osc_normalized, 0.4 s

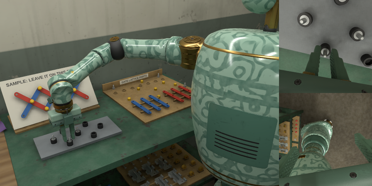R 344 -201 332, 0 0 -100, 0 -100 0, 110. L -264 586 48, 0 0 -100, 93 -38 0, 20. Base. Camera -804 -140 628, 74 53 -42, 57 -82 -3

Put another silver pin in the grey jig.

[0.000, 0.000, 0.000, 0.000, 0.000, 0.000, -1.00, 0.177, 0.031, 0.203, 0.000, 0.000, 0.000, 0.64, 0.000, 0.000, 0.000]
